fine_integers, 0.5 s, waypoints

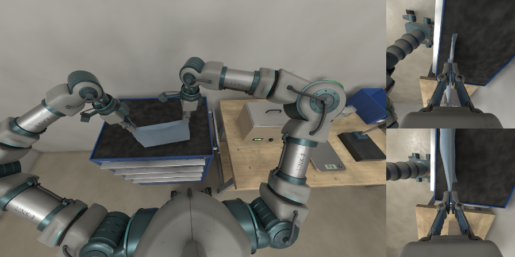R 416 -2 198, -3 15 -99, 99 10 -1, 2. L 389 224 198, 2 -16 -99, 99 12 1, 2. Base. Camera 79 -4 648, 53 -5 -85, -9 -100 0
41614,-249,19845,-20207,-22396,-1460,196,38943,22408,19850,19979,22563,-1550,197,0,0,0

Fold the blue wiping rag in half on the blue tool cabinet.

47149,393,18653,-20199,-22405,-1418,49,44456,23032,18612,20002,22583,-1550,88,-2,2,0
